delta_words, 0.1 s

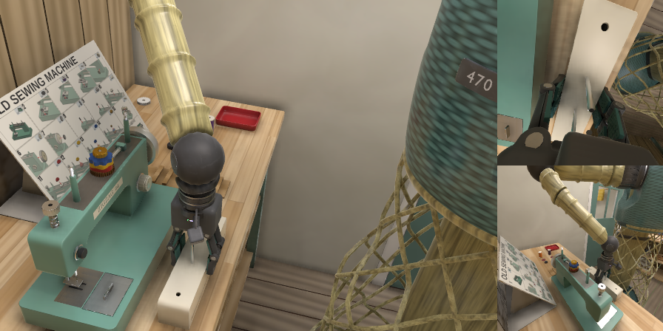R -48 640 587, 0 100 0, 97 0 -22, 58. Base. Camera 694, 5 58 81, 100 -9 0

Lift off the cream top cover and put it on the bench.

R right 1 tipaway 0 open 20 B500500500
